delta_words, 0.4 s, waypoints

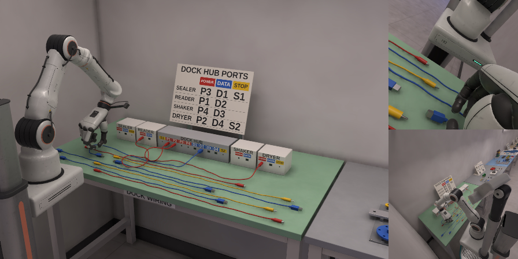R -472 793 1887, -3 100 -4, -57 -5 -82, 3, tips 24 49 153, 25 85 155, 9 61 104, -14 57 93, -30 55 84. Base. Camera 831, 0 35 94, 100 1 0

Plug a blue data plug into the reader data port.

R right 8 down 21 near 7 tipnear 5 ccw 11 tipleft 2 open 3t500498502i499501502m500501501r500500501l501500500 B500500500
